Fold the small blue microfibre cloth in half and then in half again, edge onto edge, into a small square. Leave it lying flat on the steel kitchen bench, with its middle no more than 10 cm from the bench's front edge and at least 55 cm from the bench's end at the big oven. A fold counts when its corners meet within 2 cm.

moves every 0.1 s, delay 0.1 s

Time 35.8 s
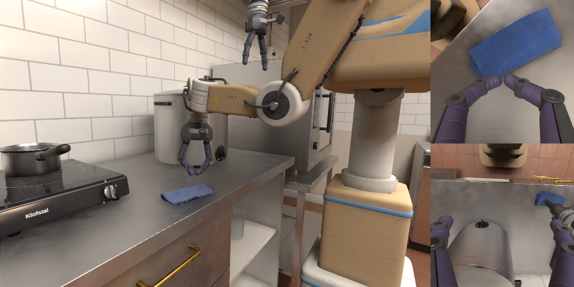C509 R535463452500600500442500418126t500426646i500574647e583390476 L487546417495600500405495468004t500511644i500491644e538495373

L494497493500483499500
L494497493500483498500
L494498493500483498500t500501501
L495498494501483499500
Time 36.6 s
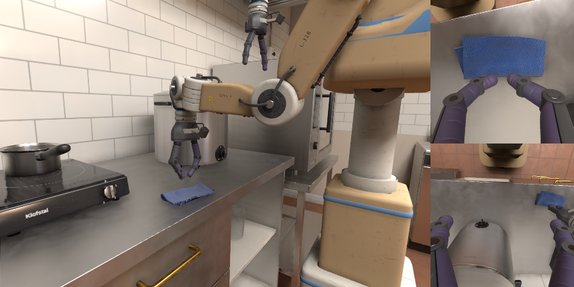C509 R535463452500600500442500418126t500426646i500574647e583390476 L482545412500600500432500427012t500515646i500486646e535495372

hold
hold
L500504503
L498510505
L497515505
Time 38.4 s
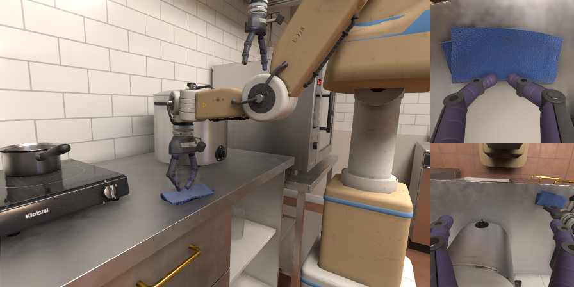C509 R535463452500600500442500418126t500426646i500574647e583390476 L480554415499600500432499427015t500516646i500484647e531493371

L513486504497500502500i500491500
L517488506497500502500
L521492508497500502500
L524496509498500502500
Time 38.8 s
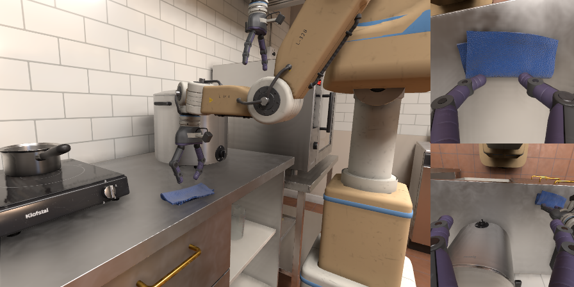C509 R535463452500600500442500418126t500426646i500574647e583390476 L484548416496600496432495427043t500530646i500471647e534494372

L524501508498500502500
L522507508497500502500
L518512506497500502500
L513514504498500502500
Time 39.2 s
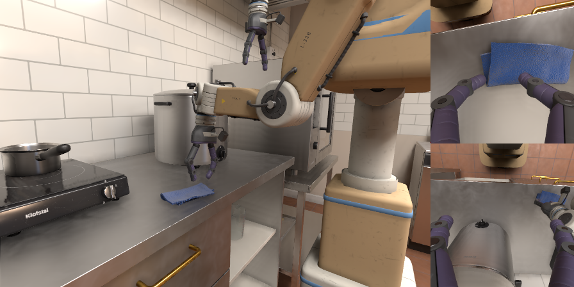C509 R535463452500600500442500418126t500426646i500574647e583390476 L494549420493599493432490427043t500530646i500470647e538496371

L508514502498500502500
L505513501498500502500
L503507501
hold
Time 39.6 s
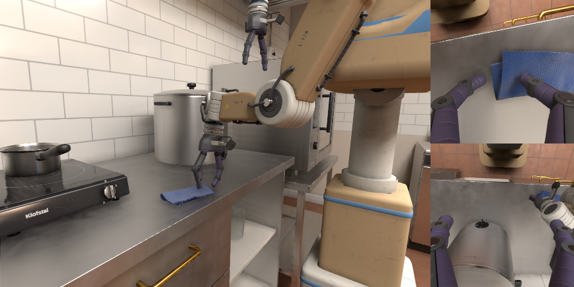C509 R535463452500600500442500418126t500426646i500574647e583390476 L497556421489599489433484428043t500530646i500470647e537496370

hold
hold
L501499500
L501502500
L501504500
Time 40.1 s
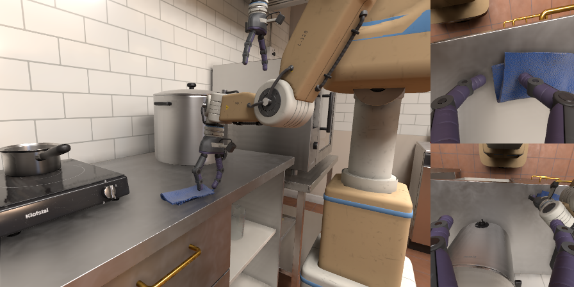C509 R535463452500600500442500418126t500426646i500574647e583390476 L497557421490599489433485428043t500530646i500471647e537496370

L501498500
L501497499
hold
hold
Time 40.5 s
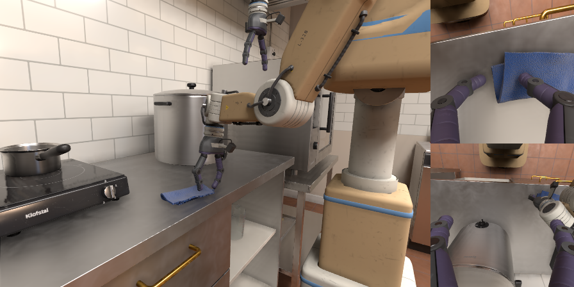C509 R535463452500600500442500418126t500426646i500574647e583390476 L497557421490599489433485428043t500530646i500470647e537496370

hold
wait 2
L501500500
L501501500t500497500i500503500
L501502499499500501500t500496499i500506499
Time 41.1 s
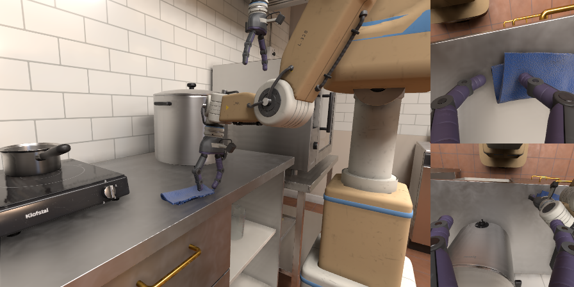C509 R535463452500600500442500418126t500426646i500574647e583390476 L497557421490599489433485428043t500530646i500471647e537496370

L500502498498500501500t500491498i500514497
L499502497498500502500t500485495i500523493
L499500497498500502500t500478492i500530487
L500499498498500502500t500480493i500526488
